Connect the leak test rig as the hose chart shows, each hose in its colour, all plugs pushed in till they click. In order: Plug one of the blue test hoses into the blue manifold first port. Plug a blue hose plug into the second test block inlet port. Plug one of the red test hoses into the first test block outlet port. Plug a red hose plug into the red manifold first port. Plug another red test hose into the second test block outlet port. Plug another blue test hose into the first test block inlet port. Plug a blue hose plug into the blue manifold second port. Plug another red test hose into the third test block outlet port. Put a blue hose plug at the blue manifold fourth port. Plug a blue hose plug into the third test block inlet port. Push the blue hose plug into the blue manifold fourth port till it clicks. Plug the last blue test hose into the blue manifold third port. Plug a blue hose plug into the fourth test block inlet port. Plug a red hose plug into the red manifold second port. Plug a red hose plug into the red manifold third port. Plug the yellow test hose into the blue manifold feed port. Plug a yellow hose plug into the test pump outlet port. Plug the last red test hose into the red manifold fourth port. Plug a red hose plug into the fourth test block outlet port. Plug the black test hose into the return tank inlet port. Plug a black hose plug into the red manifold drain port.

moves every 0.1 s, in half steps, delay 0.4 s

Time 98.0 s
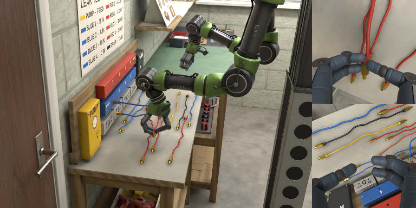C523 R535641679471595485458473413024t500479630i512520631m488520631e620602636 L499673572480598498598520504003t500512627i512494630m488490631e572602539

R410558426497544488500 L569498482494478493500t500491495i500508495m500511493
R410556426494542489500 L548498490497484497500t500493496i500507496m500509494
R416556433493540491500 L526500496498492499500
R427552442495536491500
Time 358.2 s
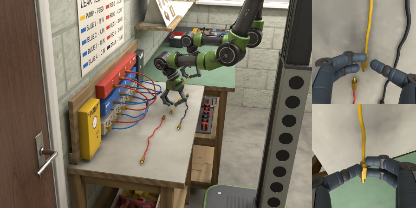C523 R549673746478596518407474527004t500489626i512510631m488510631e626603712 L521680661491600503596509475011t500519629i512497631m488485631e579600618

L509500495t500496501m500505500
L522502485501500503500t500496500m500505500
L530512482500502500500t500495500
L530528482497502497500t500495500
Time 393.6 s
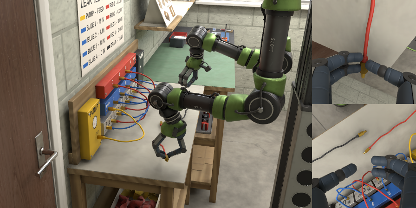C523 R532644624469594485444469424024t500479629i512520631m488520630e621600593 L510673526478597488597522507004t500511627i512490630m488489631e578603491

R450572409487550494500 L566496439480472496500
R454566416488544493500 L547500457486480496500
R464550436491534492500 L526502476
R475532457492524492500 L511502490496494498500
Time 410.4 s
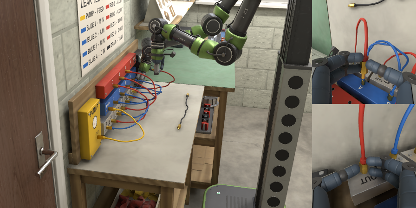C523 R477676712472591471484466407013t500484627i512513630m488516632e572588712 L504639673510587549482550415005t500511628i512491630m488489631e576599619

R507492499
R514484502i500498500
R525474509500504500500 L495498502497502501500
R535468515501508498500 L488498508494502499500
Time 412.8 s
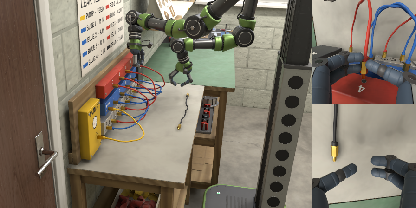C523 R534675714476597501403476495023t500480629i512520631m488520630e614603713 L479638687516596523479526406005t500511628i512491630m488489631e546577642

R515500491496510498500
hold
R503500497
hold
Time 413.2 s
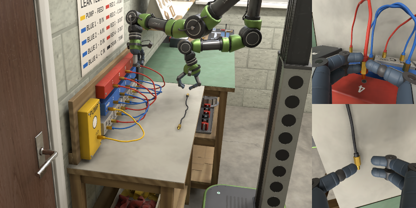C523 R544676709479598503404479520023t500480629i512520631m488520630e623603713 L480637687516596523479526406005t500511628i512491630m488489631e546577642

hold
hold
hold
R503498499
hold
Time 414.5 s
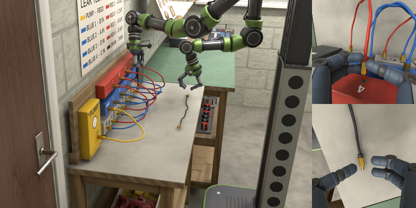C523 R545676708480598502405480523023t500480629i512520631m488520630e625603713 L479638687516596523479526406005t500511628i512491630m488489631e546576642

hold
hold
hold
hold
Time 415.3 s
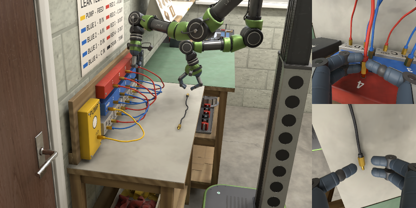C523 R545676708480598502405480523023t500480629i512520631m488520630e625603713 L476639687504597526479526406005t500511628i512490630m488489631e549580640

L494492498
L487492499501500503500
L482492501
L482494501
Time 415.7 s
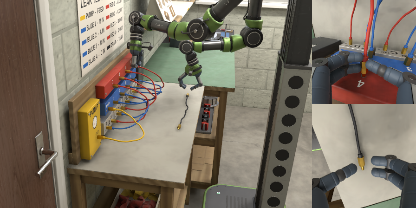C523 R545676708480598502405480523023t500480629i512520631m488520630e625603713 L476639687503597526480526406005t500511628i512490630m488489631e549580640

L482494501
L481494503
hold
L487494501
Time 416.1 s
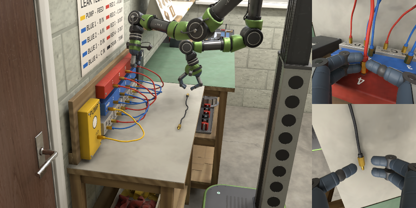C523 R545676708480598502405480523023t500480629i512520631m488520630e625603713 L475638687503597526479526406005t500511628i512490631m488489631e548579640

hold
hold
L499494497
L506494496t500493496i500506497m500511493
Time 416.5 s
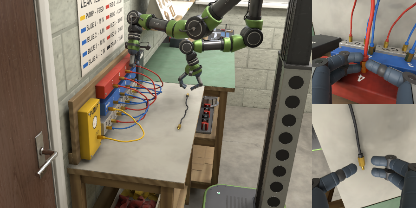C523 R545676708480598503405480523023t500480629i512520631m488520630e625603713 L473638688503597526479526406005t500511628i512490631m488489631e547577641

Lt500498499i500502499m500504497
L506494496t500501500i500499500m500499500
Lt500502500i500498500m500498500
Lt500504500i500496500m500496500
Lt500505500i500495500m500495500
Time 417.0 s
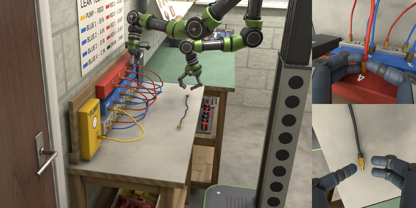C523 R545676709480598502405480523023t500480629i512520631m488520630e625603713 L473638688502597526479526406005t500511628i512490631m488489632e547578641

Lt500507501i500491500m500493500
Li500493500
Lt500504501m500496499
hold
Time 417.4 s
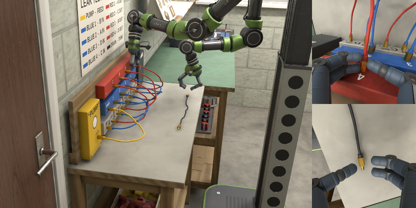C523 R545676708480598503405480523023t500480629i512520631m488520630e625603713 L474637687502596526479526406010t500514628i512488631m488486631e548579640

L503496497
L508490497
L511482494
L524474484
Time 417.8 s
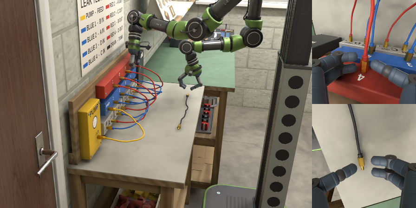C523 R545676708480598502405480523023t500480629i512520631m488520630e625603713 L474637687502596526479526406023t500520629i512481631m488480631e548579640

L536472472500498500500
L556480452500494500500
L572496431500490500500
L580518411501486503500
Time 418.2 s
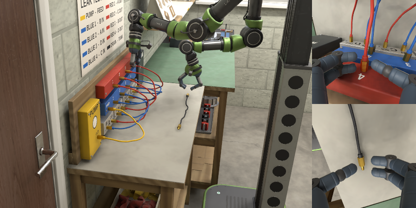C523 R545676708480598502405480523023t500480629i512520631m488520630e625603713 L475636687502596526479526406024t500521629i512480631m488480630e548580640

L582538396503482503500
L581552385503474503500
L577558379505466504500
L570558374503458503500
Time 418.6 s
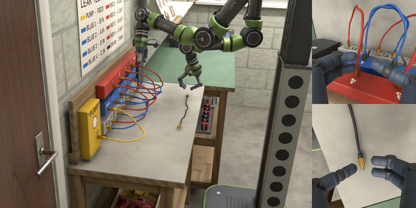C523 R545676708480598502405480523023t500480629i512520631m488520630e625603713 L484633679501596526483526405024t500521629i512480631m488480630e556587634

L566556374504450502500
L561554376503442499500
L556556382503438499500
L549556388501436498500
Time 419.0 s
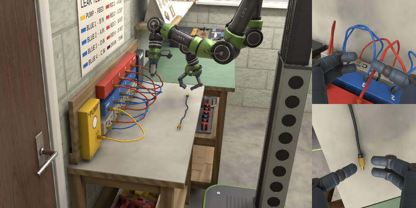C523 R545676708480598502405480523023t500480629i512520631m488520630e625603713 L498642659493596528498528404024t500521629i512480631m488480630e573598620

L543558397501434498500
L541556406500434496500
L544556419501434494500
L546554429501434494500
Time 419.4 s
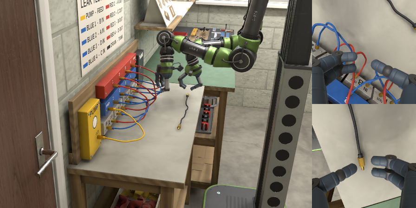C523 R545676708480598502405480523023t500480629i512520631m488520630e625603713 L507652638484595526530530410024t500521629i512480631m488480630e589602609

L551554439499432493500
L553554453499432493500
L557554470500434491500
L552548490500440491500
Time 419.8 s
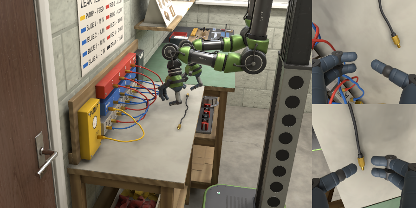C523 R545676708480598503405480523023t500480629i512520631m488520630e625603713 L514662622477595519563530429024t500521629i512480631m488480630e599603605

L546540505500448491500
L535526515501460494500
L526516516500472496500
L515506511
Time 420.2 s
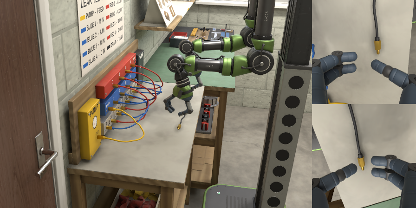C523 R545676708480598503405480523023t500480629i512520631m488520630e625603713 L523671614476597510588526459024t500521629i512480631m488480630e606603604

L507502505501494498500
hold
hold
L502498501
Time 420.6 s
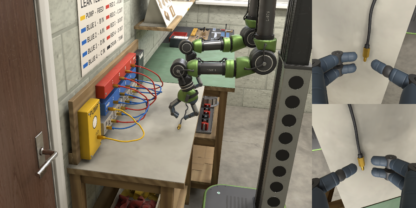C523 R545676708480598503405480523023t500480629i512520631m488520630e625603713 L529676616478597504596523481024t500521629i512480631m488480630e608603603

L502498501
L501498503
hold
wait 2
R501530503500496489500 L494532504498506488500
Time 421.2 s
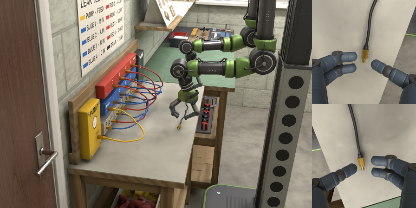C523 R545676708480598503405480523023t500480629i512520631m488520630e625603713 L529676617478598504596522482024t500521629i512480631m488480630e608603603

R501558507501492478500 L486562507494512478500
R499568506500492476500 L485570509494512473500
R498554504498494480500 L491554507494506478500
R502536501 L498534504
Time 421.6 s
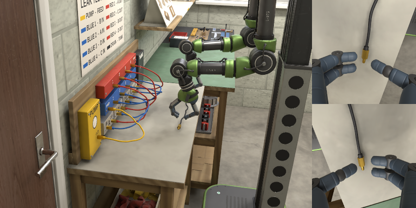C523 R545677708480598503405480523023t500480629i512520631m488520630e625603713 L529676617479598504596522482024t500521629i512480631m488480630e608603603

R506522501 L503518499
R507510499 L505508498
L504508500500500500500
Rt500497502 Lt500502502
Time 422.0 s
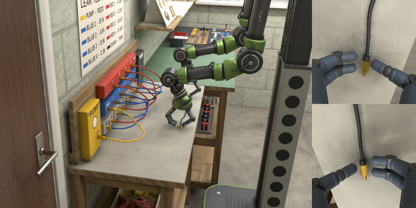C523 R545687709493600502402493519023t500480629i512520631m488520630e615603713 L527687618493600502597507476024t500521629i512480631m488480630e596603606

Rt500496502 Lt500504503
Rt500495503
Rt500502502i500495500m500496500 Lt500498503i500505500m500505500
Lt500498502
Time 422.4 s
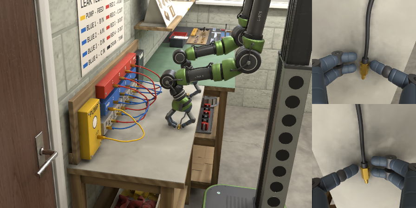C523 R546689709494600501402494518020t500482628i512520631m488520630e613602713 L527688618494600501597506476021t500518627i512480631m488480630e593603606

Rt500503502i500495500m500496500 Lt500498502i500505500
Rt500503501i500495500m500495500 Lt500497502i500505500m500505500
Rt500503501i500495500 Lt500497502i500505500m500505500
Rt500501501i500495500m500498500 Lt500500502i500505500m500502500
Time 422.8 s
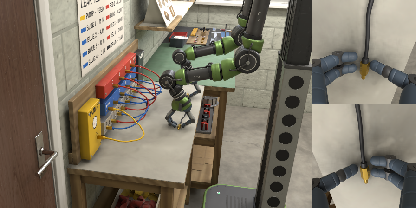C523 R546689709494600501402494518019t500482628i512518631m488518630e612602713 L528688618495600501597505476019t500518628i512482631m488482630e593603606

Rt500498501i500495500m500501500 Lt500502501i500501499
R498500499t500503498i500497498m500496498 L500502500t500496498i500503497m500504497
R498496499t500509495i500494496m500492496 L500498500t500491495i500507495m500508495
R501490498t500513492i500492494m500489495 L500492500t500487493i500510495m500510495
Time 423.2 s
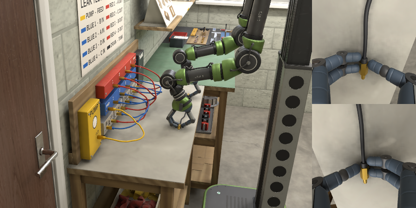C523 R546689709494600501402494518011t500486628i512513631m488514631e613602713 L528688618495600501597505476011t500515628i512487631m488486631e593603606

R503482499t500511494i500493495m500492496 L502484501501500503500
R504476500501500503500t500507497i500493496m500493497 L506478502501500507500t500491495
R503466497500502509500t500507497m500492496 L506466507503500512500t500492496i500510495m500510495
R504452491502502516500i500491495 L506452511505500519500t500491496
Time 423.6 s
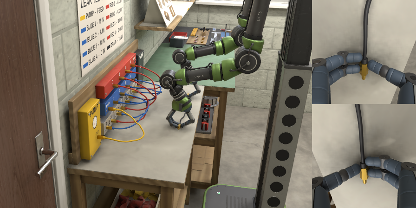C523 R545688709494600501402494518007t500487627i512510630m488512629e613603713 L527688618494600501597506476008t500513627i512489630m488487629e593603606

R502452490501502518500t500508496m500491495 L506452511505500519500i500510494
R503466493 L504466506
hold
hold
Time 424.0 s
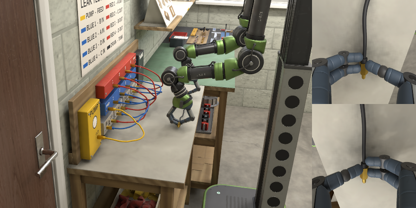C523 R545684709491600502402491519004t500490626i512511630m488512630e615603713 L527684619490599502597510476004t500511626i512490630m488488630e597603605

L499500502
hold
hold
hold
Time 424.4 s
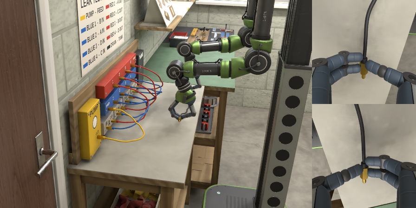C523 R546679708484599502403484519004t500490626i512511630m488512630e621603713 L528679620483598504596518477004t500510626i512490631m488488630e603603604

R497494501501496507500 L502494501501504503500
R488486503502488512500 L500488504502508505500
R474476509504474517500 L497476512502516510500
R464466513503460519500 L495466522503522512500
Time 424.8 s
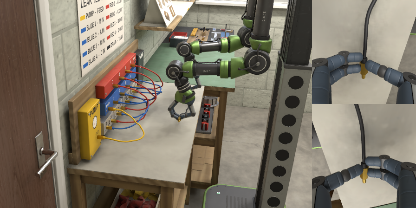C523 R545679708485599502403485519004t500490626i512511630m488512630e621603713 L528679620483598504596518477004t500510626i512490631m488488630e603603604

R454454519505444519500 L493454532504532515500
R448448523506436516500 L490446539506538516500
R442448527507432509500 L486442546506544516500
R438452532507432503500t500508496i500490494m500490495 L483440554506548516500
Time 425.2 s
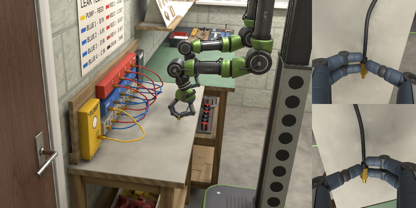C523 R542676708478597501403478510004t500490626i512511630m488512630e623603713 L527676622480598506593521471004t500510626i512490631m488488630e604603604

R434460537508434497500t500509495 L478442565507552514500
R434468541508436492500 L474444574507556514500
R431474542507440490500i500489494 L472446584508560512500
R431480542505442489500 L471446592509564510500
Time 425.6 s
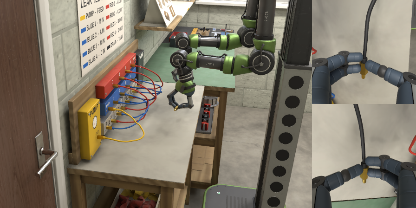C523 R533668712470595494408470473004t500490626i512511630m488512630e620603713 L525667629473595514582531452004t500510626i512490631m488488630e607603603

R432486540503442493500 L470446598508566506500
R437492540501442498500 L469448602507566503500
R442496542499442502500 L470452603508564501500
R446500544498444504500 L469454602507562499500
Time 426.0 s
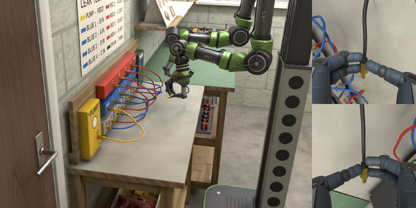C523 R521662719478597487424475440004t500490626i512510631m488512630e608602713 L520658642473592528559539429004t500510626i512490631m488488630e604603603

R448504545500446504500 L469456600508560497500
R449506543500450504500 L470456598508560497500
R447506542498452504500 L469460591510556498500
R447502540498456504500 L471464581510550498500
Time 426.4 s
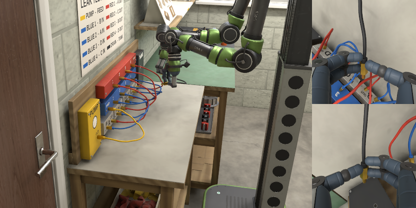C523 R510661726486597481449476418004t500490626i512510631m488512631e596599715 L514649660485590540527543414004t500510626i512490631m488488630e594603608

R449500532498466504500 L475470561509540500500
R455498522499476502500 L483476543507528499500
R464498513499486502500 L494486524504516500500
R475496507 L500492511
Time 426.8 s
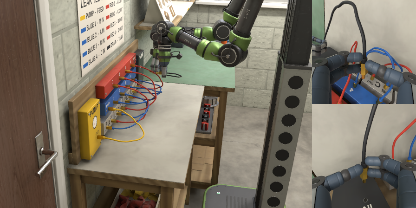C523 R500663734491597476476474406004t500490626i512510631m488512631e588596718 L509642677502588547497547412004t500510626i512490631m488488630e581600617

R487496501
hold
hold
R503498499502500501500
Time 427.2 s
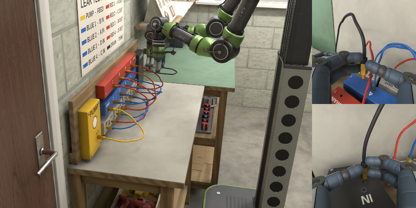C523 R492663738493596474490473404004t500490626i512510631m488512631e580593720 L506639684510587549483550415004t500510626i512490631m488488630e574597623

hold
hold
hold
hold
L504500495
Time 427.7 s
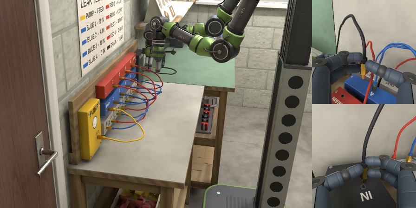C523 R491663738493596474490473404004t500490626i512510631m488512631e578592720 L506639684510587549483550415004t500510626i512490631m488488630e573597623

hold
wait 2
R494498504501500503500
R488498508500502504500
R483498508
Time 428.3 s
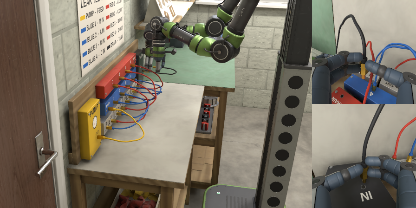C523 R491663738493596474490474404004t500490626i512510631m488512631e578592720 L506639684510587549483550415004t500510626i512490631m488488630e574597623

R485498504501502503500
R486500503
R487498501
hold
R494498499
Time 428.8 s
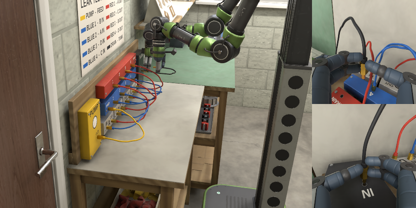C523 R489663739491596474490474404004t500490626i512510631m488512631e577591721 L506639684510587549483550415004t500510626i512490631m488488630e574597623

hold
hold
L501498498
hold
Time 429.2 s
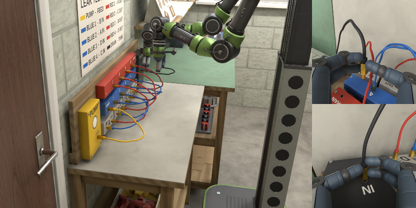C523 R487663739491596475490474404004t500490626i512510631m488512631e575590721 L506639684510587549483550415004t500510626i512490631m488488630e574597623

R496498500500500504500
R490496502501502513500
R485494504502504516500
R481494503
R477494503
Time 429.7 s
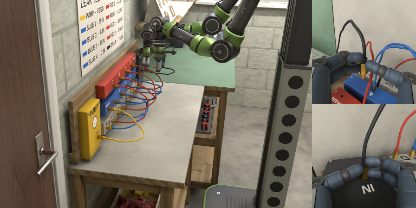C523 R487663739491596475490474404004t500490626i512510631m488512630e574589721 L506639684510587549483550415004t500510626i512490631m488488630e574597623

R476496505
R476496505
hold
hold
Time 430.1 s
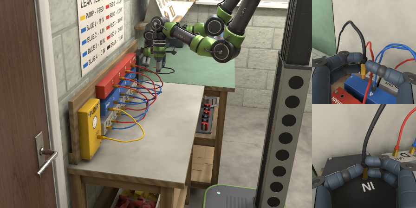C523 R486663739484596476490474404004t500490626i512510631m488512631e577591721 L507638684510587549483550415004t500510626i512490631m488488630e573597623

hold
R495496502
R503496499m500489494
R504496500t500505498i500494496m500494496
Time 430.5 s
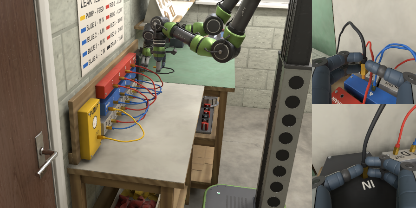C523 R485663740484596476490474404004t500490626i512511631m488512631e575590721 L507639684510587549483550415004t500510626i512490631m488488630e573597623

Rt500496501i500503498m500502498
R503496499t500490504i500509500m500507500
Rt500488504i500509500m500508500
Rt500490503i500508501
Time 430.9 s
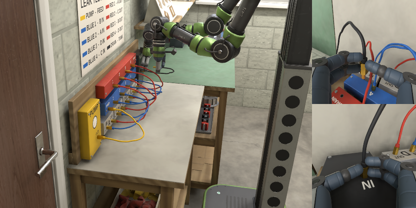C523 R485663740483596476490474404004t500490626i512510631m488512631e576590721 L506639684510587549483550415004t500510626i512490631m488488630e573597623

Rt500496501i500504501
Ri500501500m500501500
Rt500501500
R507490499 L496498505497502501500
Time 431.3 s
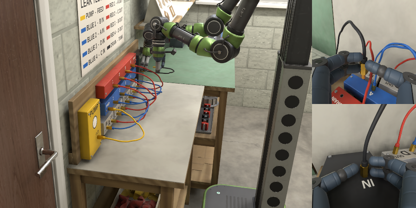C523 R485662740483596476490474404020t500481629i512518630m488518631e577591721 L506639684510587549483550415004t500510626i512490631m488488630e573597623

R515480500 L488500512493502501500
R534468502499500502500 L477500527485504504500
R554460502 L467502540478504506500
R583458495498500506500 L456498557473504508500
R609460491497498507500 L449498567468506508500
